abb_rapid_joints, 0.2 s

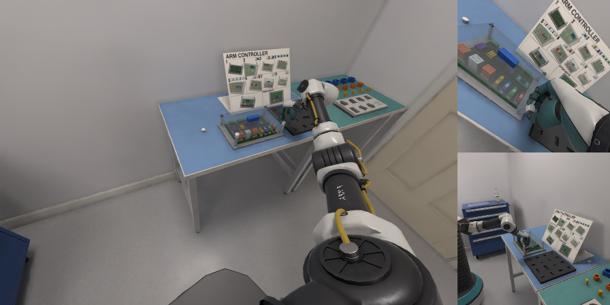R joints 49 58 50 58 -70 -30, 503 -698 83, 1 -2 -100, 100 -10 1, 9, tips 15 34 124, 26 58 125, 5 58 124, -10 43 56, -22 42 51. Torso joints 221. Base. Head -36 40. Camera 133 -54 574, 52 -45 -73, -58 -81 9
MoveAbsJ [49.2,57.6,49.9,58.4,-70.0,-29.7], vmax, fine, tool0;
g_MoveTo 8.5;
Set_thumb [15.2,34.4,123.7];
Set_index [25.5,57.9,125.1];
Set_middle [5.0,58.0,123.9];
Set_ring [-10.4,42.7,55.9];
Set_little [-21.7,42.1,50.5];
Set_torso [220.7];
Set_base [0.0,0.0,0.0];
Set_head [-35.9,39.9];

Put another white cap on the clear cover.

MoveAbsJ [49.2,57.2,49.5,58.6,-70.3,-29.7], vmax, fine, tool0;
g_MoveTo 0.0;
Set_thumb [19.1,63.8,111.1];
Set_index [21.0,43.4,118.9];
Set_middle [5.3,44.7,118.2];
Set_ring [-10.7,43.0,55.8];
Set_little [-20.7,41.4,51.1];
Set_base [0.1,0.0,0.0];
